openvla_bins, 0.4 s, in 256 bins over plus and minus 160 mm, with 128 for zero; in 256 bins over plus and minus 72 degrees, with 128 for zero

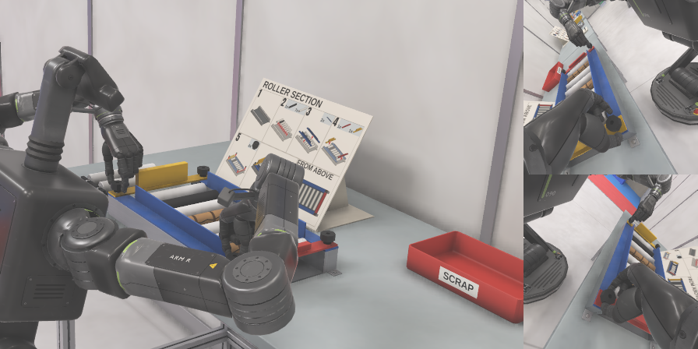R -52 159 1621, -6 94 34, -58 -30 75, 13, tips 15 27 124, 15 67 125, 6 44 72, -10 40 64, -21 39 58. L -337 20 1966, -6 94 33, -63 -29 72, 26, tips 15 -18 124, 15 -75 126, 6 -44 74, -10 -40 66, -22 -39 60. Base. Camera 1598, 6 -94 -33

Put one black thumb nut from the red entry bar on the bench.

129 112 122 128 128 128 0 129 127 128 128 128 128 128 128 125 128 128 125 128 128 126 128 128 128 128 128 128 69 128 128 128 128 128 128 128 128 128 128 128 128 128 128 128 128 128 128
